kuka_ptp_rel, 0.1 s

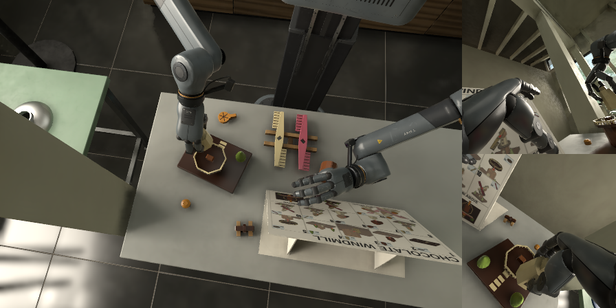R joints -18 72 -34 134 9 -50 65, 380 -264 164, -8 2 -100, 100 4 -8, 40, tips 16 15 124, 26 71 125, 6 71 125, -13 42 57. L joints 11 42 -70 87 35 53 14, 435 29 152, 38 -86 -34, -43 17 -89, 96, tips 17 13 122, 29 -106 123, 6 -107 125, -18 -107 121. Torso joints 857. Base. Camera 648 -84 957, -29 -10 -95, -27 96 -2

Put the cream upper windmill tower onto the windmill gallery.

R: PTP_REL {A1 1.80, A2 -3.93, A3 -1.60, A4 -1.30, A5 -3.28, A6 -3.79, A7 2.26}
R: GRIP(24.9)
R: SET_ring({ring_x -0.2, ring_y 1.3, ring_z -1.0})
